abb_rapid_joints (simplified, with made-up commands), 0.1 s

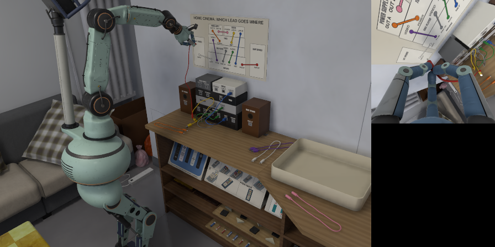R joints 10 2 95 26 29 147, 603 -55 515, 77 6 -64, -64 -6 -77, 4, tips 0 -12 147, 7 4 136, -10 3 139. Torso joints 277. Base. Camera -704 -1300 923, 62 64 -45, 69 -72 -7
MoveAbsJ [10.4,1.6,95.2,26.5,28.8,147.3], v10, fine, tool0;
g_MoveTo 3.8;
Set_thumb [0.0,-11.6,146.7];
Set_index [6.7,4.1,136.4];
Set_middle [-10.0,2.7,139.0];
Set_torso [276.8];
Set_base [0.0,0.0,0.0];

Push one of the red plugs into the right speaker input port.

g_MoveTo 0.0;
Set_thumb [0.0,-8.6,145.4];
Set_index [-1.9,0.7,130.5];
Set_middle [-0.7,1.5,133.9];
Set_base [0.1,-0.2,0.0];
